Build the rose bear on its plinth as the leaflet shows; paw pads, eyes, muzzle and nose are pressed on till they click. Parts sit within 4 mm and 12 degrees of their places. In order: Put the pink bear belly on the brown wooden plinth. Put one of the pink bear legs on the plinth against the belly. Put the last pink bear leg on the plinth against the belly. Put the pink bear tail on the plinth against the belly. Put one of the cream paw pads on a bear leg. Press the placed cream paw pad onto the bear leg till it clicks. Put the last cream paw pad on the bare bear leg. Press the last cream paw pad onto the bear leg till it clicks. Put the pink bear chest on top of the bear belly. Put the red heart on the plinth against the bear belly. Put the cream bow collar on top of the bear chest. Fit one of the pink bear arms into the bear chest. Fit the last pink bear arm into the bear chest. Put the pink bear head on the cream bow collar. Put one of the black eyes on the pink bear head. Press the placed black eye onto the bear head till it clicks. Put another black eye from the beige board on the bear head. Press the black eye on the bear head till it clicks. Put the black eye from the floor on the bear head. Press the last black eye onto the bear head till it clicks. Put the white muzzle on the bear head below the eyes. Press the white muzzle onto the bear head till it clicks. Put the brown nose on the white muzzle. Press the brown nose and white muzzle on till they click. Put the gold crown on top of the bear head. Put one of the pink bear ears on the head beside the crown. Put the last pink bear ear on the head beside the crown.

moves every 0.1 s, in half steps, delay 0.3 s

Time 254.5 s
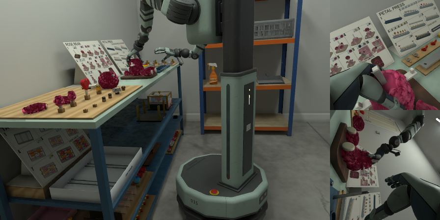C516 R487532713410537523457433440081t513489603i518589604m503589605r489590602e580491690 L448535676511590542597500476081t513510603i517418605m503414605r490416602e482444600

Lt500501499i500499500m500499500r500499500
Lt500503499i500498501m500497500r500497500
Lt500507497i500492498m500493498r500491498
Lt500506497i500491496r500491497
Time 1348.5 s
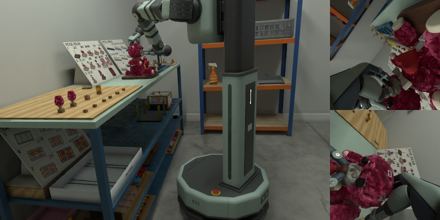C516 R445516685484597519420499440062t512490603i512590603m506537563r492534555e536455665 L466522670404500529471500404012t512474604i520450605m505447604r492464547e471464596

R513504493i501497501 L486496501
Ri502496502
Ri502495502
Ri503495502
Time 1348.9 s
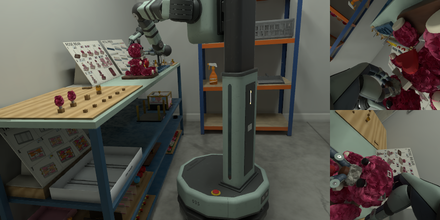C516 R446515684484597519420498441062t512490603i511592603m505536562r492534555e538453665 L466522670404500529471500404012t513474604i520450604m505448604r492464547e471464596

Rm501500500
Ri503494502
L485496499
Ri503494503
R509508494 L484496500
Ri504494503
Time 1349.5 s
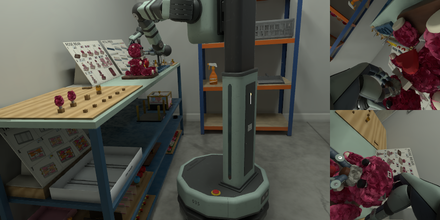C516 R446515684484597519419498441062t512490603i512590603m505537562r492534555e538452665 L466522670404500529471500404012t512474604i520450604m505448604r492464547e471464596

R511508494i504492503 L482496500
Rm499499501 L480496500
R511510494i505491504 L478494501t502479492i499508497
R513510493i505491503 L476494503
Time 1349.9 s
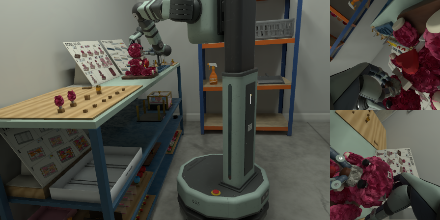C516 R446515684484597519419498441062t512490603i511592602m506537562r492534555e538452666 L466522670404500530470500404012t512474604i520450604m505448604r492464547e471464596

Ri505490504
R513512493i506489504e506506511 L474496502
R513512493i506489504e506508511
Ri506487504m500501500e503506503
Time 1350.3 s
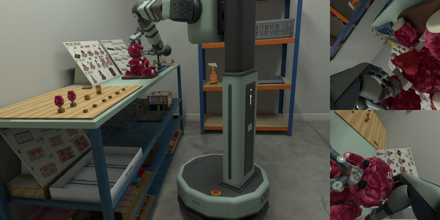C516 R447514684484597519419498441062t512490603i511591603m505536562r492534555e539451666 L466522670405500530470500405012t513474604i520450604m505448604r492464547e471464596

hold
Ri507487504
Ri507486504
Ri507484505
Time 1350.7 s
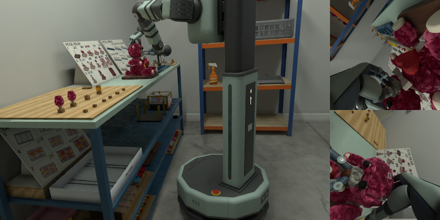C516 R447514684484597519419498442062t512490603i511591602m505536562r492534555e539451667 L466522670405500530470501405012t513474604i520450604m505448604r492464547e471464596

Rm500500501
Ri507484505
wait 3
Ri508484505
hold
hold
R509514494 L476496501
R505514497 L480496500
R503514497m501500501 L484496500
R502514498i507484504 L487498499
R500512498 L491498498
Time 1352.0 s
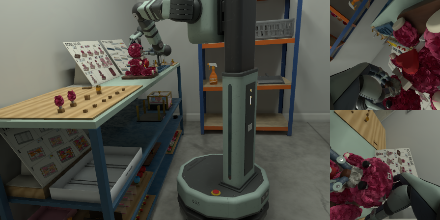C516 R447514684483597519419498442062t512490603i512591603m505537562r492534555e539451667 L466522670405500530470501405012t513474604i520450604m505448604r492464547e471464596

R500512498m500500499 L494498499
R500512500m499500499 L496498499
R498510500 L497498497
R498510500
